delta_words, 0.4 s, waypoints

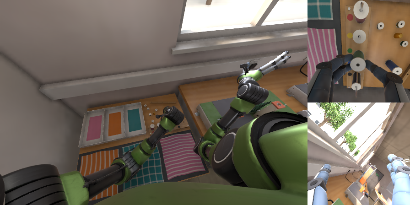R 550 304 462, 69 -36 62, 22 -72 -66, 126, tips 0 -75 146, 12 74 147, -12 74 147. L 94 694 315, 0 100 0, -18 0 98, 21, tips 0 20 145, 12 -21 147, -12 -17 146. Base. Head -10 55. Camera 791, 0 82 57, 100 0 0

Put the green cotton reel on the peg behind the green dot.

R right 0t500500500i500500500m500500500 L down 11 close 15t500492498i500511496m500505498 B500500500
